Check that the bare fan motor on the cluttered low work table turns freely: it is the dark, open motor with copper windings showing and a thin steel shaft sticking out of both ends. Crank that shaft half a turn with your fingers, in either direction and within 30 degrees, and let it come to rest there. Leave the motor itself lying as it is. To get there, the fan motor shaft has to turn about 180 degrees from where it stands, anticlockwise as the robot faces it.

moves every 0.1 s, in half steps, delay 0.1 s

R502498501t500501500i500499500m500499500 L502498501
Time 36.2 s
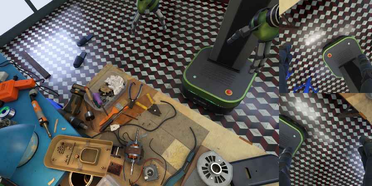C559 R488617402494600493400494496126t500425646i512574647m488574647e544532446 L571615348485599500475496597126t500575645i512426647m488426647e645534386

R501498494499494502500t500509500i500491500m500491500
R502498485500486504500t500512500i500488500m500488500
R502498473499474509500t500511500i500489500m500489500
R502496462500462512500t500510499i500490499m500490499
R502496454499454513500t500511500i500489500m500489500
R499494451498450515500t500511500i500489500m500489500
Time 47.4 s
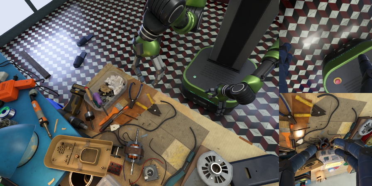C559 R486612327497587450588479458035t500473645i512525647m488525647e534614406 L571714348485599500475496597126t500575645i512426647m488426647e645634386

hold
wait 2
R502504501 L502502501
R502516501e500516500 L502514501e498516499
R502534501e500534500 L502534501e498534499
R502552501e501552503 L500552500e498550499
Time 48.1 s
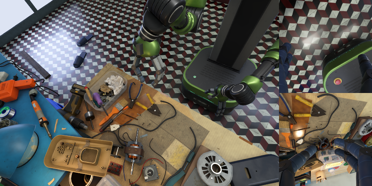C559 R486613327497587450588479458035t500473645i512525647m488525647e535616406 L571716348485599500475496597126t500575645i512426647m488426647e645636386

R500564500e501560503 L500564500e497556498
R500566500e502562504 L500566500e497558498
R501558503e500558500 L501558503e498558499
R501540503e498550496 L501542503e502554501
hold
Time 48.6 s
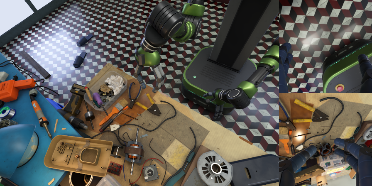C559 R486625327497587450588479458035t500473645i512525647m488525647e535628407 L571728348485599500475496597126t500575645i512426647m488426647e645647385

hold
L500502500
hold
hold
hold
R490510482500494504500
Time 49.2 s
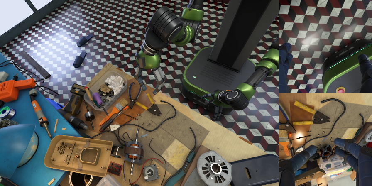C559 R485627327497587450588479458035t500473645i512525647m488525647e534629406 L571730348485599501475496597126t500575645i512426647m488426647e645649386

R475520459499486509500
R460534431501476514500
R448544412501470517500
R442550399499466521500
R440550398499466521500
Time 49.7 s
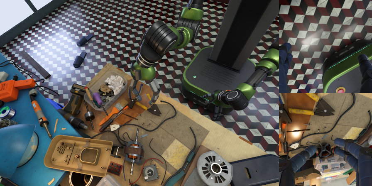C559 R478633314498587451595487471035t500473645i512525647m488525647e532626402 L571730348485599500475496597126t500575645i512426647m488426647e645649386

R448542412499470518500
R460532431498478515500
R475520459498486511500
R487510478
hold
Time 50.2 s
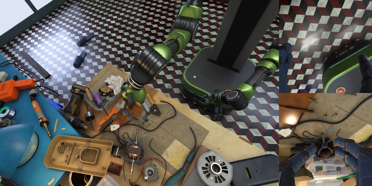C559 R470640301497587450599495486035t500473645i512525647m488525647e529620398 L571730348485599500475496597126t500575645i512426647m488426647e645649386

hold
hold
hold
R494506499497500489500t500504500i500496500m500496500
R486514496496500476500t500505500i500495500m500495500
R478522494494502464500t500505500
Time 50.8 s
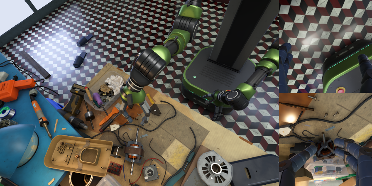C559 R470641301501586449599491486030t500476645i512523647m488523647e527619397 L571730348485599500475496597126t500575645i512426647m488426647e645649386

R475528492494502456500t500505500i500495500m500495500
R476532490494502452500t500503499i500498499m500498499
R478532489492500451500t500502500i500498500m500498500
R485532486492500448500t500503500i500498500m500498500
R490534485492500448500t500500501i500499501m500499501
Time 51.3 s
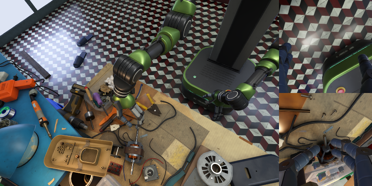C559 R466647298527580446591461487021t500481645i512519646m488519646e517610395 L571730348485599500475496597126t500575645i512426647m488426647e645649386

R498534485492500448500t500503500i500498500m500498500
R504532481491502453500t500499500i500499500m500499500
R508528484493502465500i500501500m500501500
R514522485i500501500m500501500
R512514491
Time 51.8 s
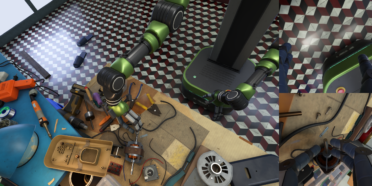C559 R466654294548566442576436489020t500481645i512518647m488518647e508596391 L571730348485599500475496597126t500575645i512426647m488426647e645649386

hold
hold
Rt500504500i500496500m500496500
Rt500505500i500495500m500495500
Rt500505500i500495500m500495500
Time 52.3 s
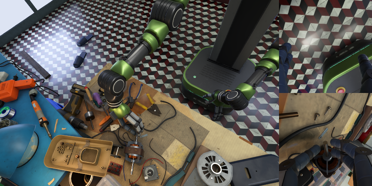C559 R467655293548566442575435489015t500483645i512516647m488516647e508595391 L571730348485599500475496597126t500575645i512426647m488426647e645649386

Rt500505500i500495500m500495500
Rt500505500i500495500m500495500
Rt500505500i500495500m500495500
Rt500505500i500495500m500495500
Rt500501500i500499500m500499500
Rt500503498i500497498m500497498
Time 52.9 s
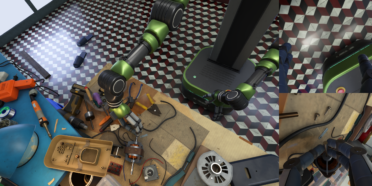C559 R467655293548566442575435489004t500489646i512510647m488510647e508595391 L571730348485599500475496597126t500575645i512426647m488426647e645649386

Rt500507496i500495497m500495497
hold
Ri500495498m500495498
hold
Rt500505498
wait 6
R503496502502500513500
R503494502505500526500
R506492501507500539500
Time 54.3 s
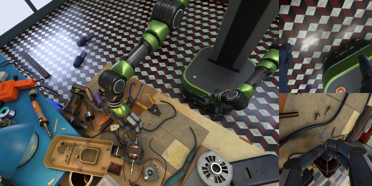C559 R467655293545568442578439488002t500490645i512509646m488510646e510598391 L571730348485599500475496597126t500575645i512426647m488426647e645649386

R508492502509500547500
R508494502508500552500
R509494501507500554500
R508494502507500554500
R509494501507500554500
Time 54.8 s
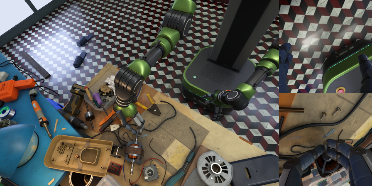C559 R468654293519582447594469486002t500490645i512509646m488510646e521611393 L571730348485599500475496597126t500575645i512426647m488426647e645649386

R509496501507500554500
R509496501507500554500
R506496501509500555500
R507496500509500555500
R506498501508500556500
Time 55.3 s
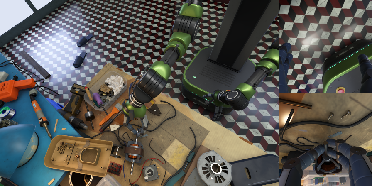C559 R468654293488587451599505485002t500490645i512509646m488510646e531618395 L571730348485599500475496597126t500575645i512426647m488426647e645649386

R509498501506500555500
R509500501506500555500
R509500501507500554500
R507500500507500554500
R507500500507500554500
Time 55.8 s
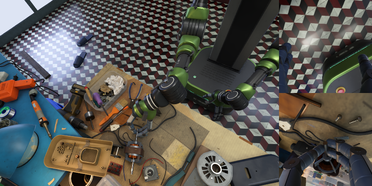C559 R469654293457579456590541487002t500490645i512509646m488510646e539623397 L571730348485599500475496597126t500575645i512426647m488426647e645649386

R506502501507500554500
R506502501507500554500
R506502501508500552500
R506502501507500546500t500504499i500496499m500496499
R503500502504500533500t500501500i500499500m500499500
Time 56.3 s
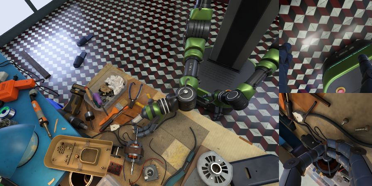C559 R469654293432561459570571490002t500490645i512509646m488510646e544625397 L571730348485599501475496597126t500575645i512426647m488426647e645649386

Rt500499500i500501500m500501500
R501498503500500507500t500498500i500502500m500502500
Rt500497500i500503500m500504500
Rt500496500i500504500m500505500
Rt500496500i500504500
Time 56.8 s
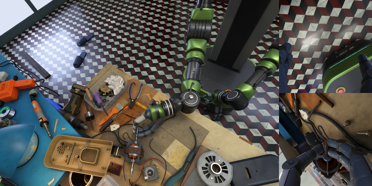C559 R469654293428556460564576490009t500487645i512513647m488513647e545625397 L571730348485599501475496597126t500575645i512426647m488426647e645649386

Rt500497500
Rt500498500i500502500
hold
R500498500499500497500t500499500
R499496502498500487500
R497496501497500475500
R496494502493500461500
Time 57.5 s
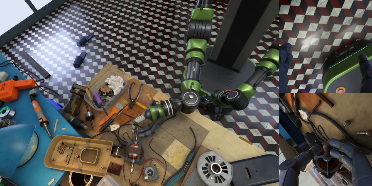C559 R469654293429558460567574490015t500483645i512516647m488516647e544625397 L571730348485599501475496597126t500575645i512426647m488426647e645649386

R496494502493500454500
R497492501492500448500
R497494501493500446500
R496492502491500445500
R496494502491498445500
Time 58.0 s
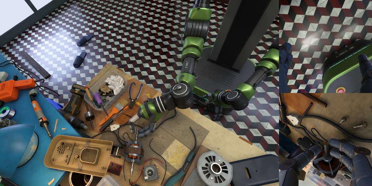C559 R469654293451576457586549487016t500483646i512516647m488516647e540624396 L571730348485599501475496597126t500575645i512426647m488426647e645649386

R496494502491498445500
R496496502493498446500
R495494501493500446500
R493496503493500446500
R493496503491500445500
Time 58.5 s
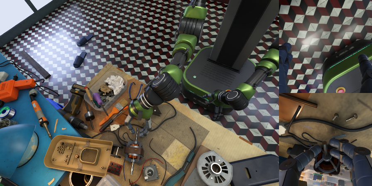C559 R468654293481586452598514485016t500483646i512516647m488516647e532619395 L571730348485599500475496597126t500575645i512426647m488426647e645649386

R493496503491500445500
R493496503491500445500
R496496502493500446500
R493498503493498446500
R495500504493498446500
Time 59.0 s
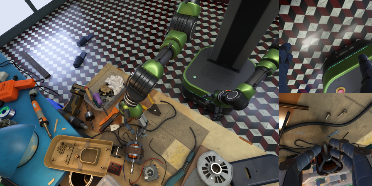C559 R468654293512584447596477485016t500483646i512516647m488516647e522612393 L571730348485599500475496597126t500575645i512426647m488426647e645649386

R493500503491500445500
R495498504491500445500
R493498503492500448500
R496498502493500454500
R498498503495500469500
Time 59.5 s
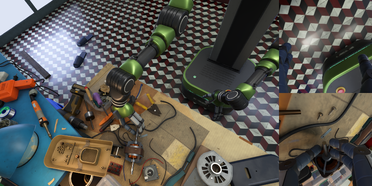C559 R467654293541571443582444488016t500483646i512516647m488516647e511599391 L571730348485599500475496597126t500575645i512426647m488426647e645649386

hold
hold
Rt500504500i500495500m500496500
Rt500505500i500494500m500495500
Rt500505500m500495500
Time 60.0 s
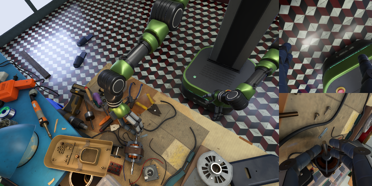C559 R467654294548566442575435489012t500485646i512514647m488514647e508594391 L571730348485599500475496597126t500575645i512426647m488426647e645649386

Rt500505500i500494500m500495500
Rt500505500i500494500m500495500
Rt500500499i500494500m500495500
Rt500499499i500499499m500495500
Rt500505498i500496498m500498499
Rt500510497i500494497m500497498
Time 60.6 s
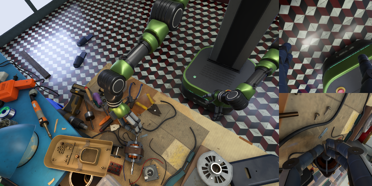C559 R467654294548566442575435489003t500487645i512508647m488507647e508594391 L571730348485599500475496597126t500575645i512426647m488426647e645649386

hold
Rt500508497m500496498
hold
Ri500493497
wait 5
R504496500
hold
hold
hold
R503498502
hold
hold
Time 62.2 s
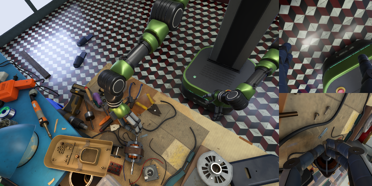C559 R467654293548566442575435489001t500490645i512508647m488508647e508594390 L571730348485599500475496597126t500575645i512426647m488426647e645649386

R503496502501500510500
R506496501503500523500
R508494502504500535500
R509494501506500544500
R509494501506500548500
R509494501508500549500
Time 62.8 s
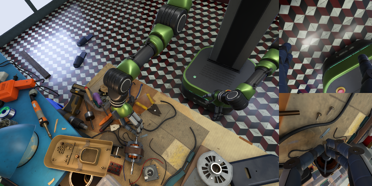C559 R468654293535575444586450487001t500490645i512508647m488508647e516606393 L571730348485599500475496597126t500575645i512426647m488426647e645649386

R509494501507500551500
R509496501508500552500
R509496501508500552500
R507496500508500552500
R507496500507500551500
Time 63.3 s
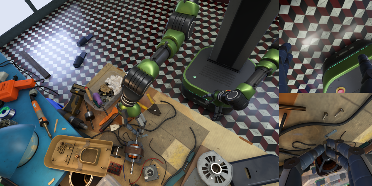C559 R468654293507585448597483486001t500490645i512508647m488508646e526615394 L571730348485599500475496597126t500575645i512426647m488426647e645649386

R507498500507500551500
R509498501507500551500
R509500501507500551500
R509500501508500552500
R507500500508500552500
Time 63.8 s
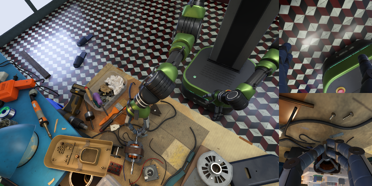C559 R469654293478585452597517486001t500490645i512508647m488508646e535621396 L571730348485599500475496597126t500575645i512426647m488426647e645649386

R507500500508500552500
R506502501507500551500
R506502501507500551500
R506502501507500551500
R507502500508500552500
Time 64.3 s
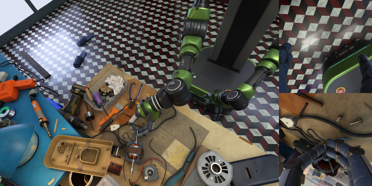C559 R469654293450575457586550487001t500490645i512508647m488508647e541625397 L571730348485599500475496597126t500575645i512426647m488426647e645649386

R506502501507500551500
R506502501506500544500t500506498m500495498
R504502500504500535500
R504500500503500523500
hold
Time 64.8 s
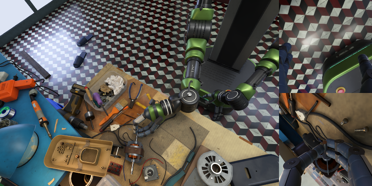C559 R470654293429558460567574490001t500489646i512508647m488508646e545625396 L571730348485599501475496597126t500575645i512426647m488426647e645649386

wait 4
R501498503
Rt500503499i500496498m500498499
Rt500499500i500499500m500499500
Rt500498500i500502500m500502500
Rt500497500i500503500m500503500
Rt500497500i500504500m500504500
Rt500494500i500508500m500507500
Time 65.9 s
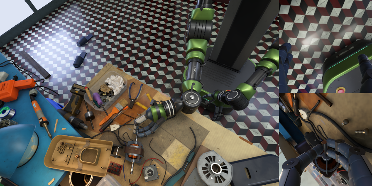C559 R470654293428556460564576490006t500487646i512511647m488510646e545625396 L571730348485599500475496597126t500575645i512426647m488426647e645649386

Ri500507499
Rt500497499i500504499m500505500
hold
hold
R506492506499500497500t500494500i500506500m500507500
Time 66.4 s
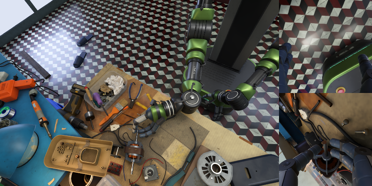C559 R470654293428556460564576490018t500482645i512517647m488517646e545625396 L571730348485599501475496597126t500575645i512426647m488426647e645649386

R516482512499500490500m500506500
R529464525496500479500t500492500i500508500m500508500
R544442539495500466500t500487500i500514500m500514500
R550424553494500456500t500480500i500520500m500520500
R547410561494498452500t500478500i500522500m500522500
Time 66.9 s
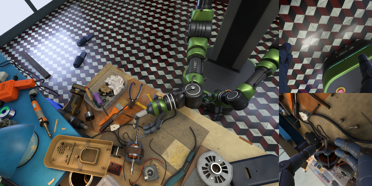C559 R476648298436565459575565488049t500466645i512532647m488532647e547630402 L571730348485599501475496597126t500575645i512426647m488426647e645649386

R538402569492498451500
R527398572493498454500t500492500
R515404568494500459500
R509420559496500465500
R502442543498500476500
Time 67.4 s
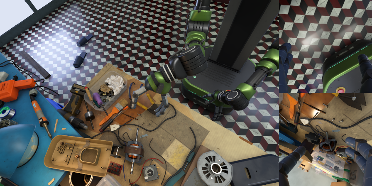C559 R481630311458579455591540486079t500451645i512547647m488547647e545632406 L571730348485599501475496597126t500575645i512426647m488426647e645649386

R501466526499500486500
hold
hold
hold
hold
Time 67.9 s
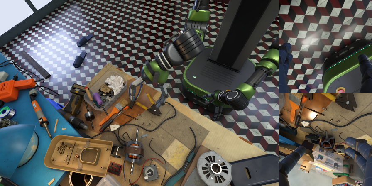C559 R481626314464581455593534486079t500451645i512547647m488548647e543632406 L571730348485599500475496597126t500575645i512426647m488426647e645649386

hold
hold
R499498502
R497498501
hold
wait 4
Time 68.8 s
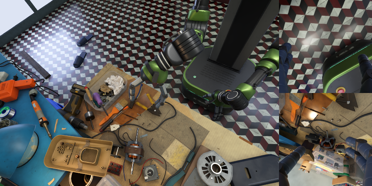C559 R481626314464581455593534486079t500451645i512547647m488548647e543632406 L571730348485599500475496597126t500575645i512426647m488426647e645649386

hold
hold
hold
hold
hold
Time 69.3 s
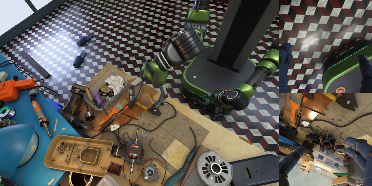C559 R481626314464581455593534486079t500451645i512547647m488548647e543632406 L571730348485599500475496597126t500575645i512426647m488426647e645649386

done
